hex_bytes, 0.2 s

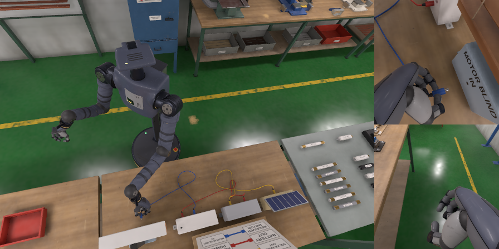R -692 1136 473, 6 90 -44, -98 14 15, 11, tips 17 29 106, 18 66 108, 6 44 74, -10 40 66, -22 39 60. L -177 1275 64, -28 74 -60, -86 -47 -18, 1, tips 18 -34 106, 19 -56 108, 6 -45 63, -10 -43 57, -22 -41 51. Base. Camera 1310, 7 87 49, 100 -8 0

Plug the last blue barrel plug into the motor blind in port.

800800800800800800E238008008008008008008008008008008008008008008008137F780B800800800FFF8008008007F6800800800800800800800800800800800800800800
